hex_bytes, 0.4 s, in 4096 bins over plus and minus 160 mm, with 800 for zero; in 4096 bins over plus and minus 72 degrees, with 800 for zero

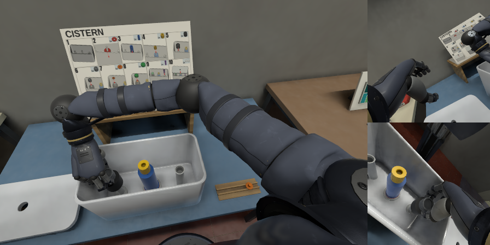R -236 490 211, -2 100 7, 35 7 -93, 32, tips 14 23 125, 24 69 126, 6 70 126, -10 40 66, -22 39 59. L -508 306 97, 12 81 58, 9 57 -81, 65, tips 15 -6 124, 21 -86 126, 4 -87 126, -13 -87 122, -27 -87 110. Base. Head -26 49. Camera 669, 0 76 65, 100 0 0

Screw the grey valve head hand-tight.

806803805804857C66D888228FB7977F17847D67F477C7CF8017FD7C980B8017DC800800800800800800521800800800800800800800800800800800800800800800800800800800800
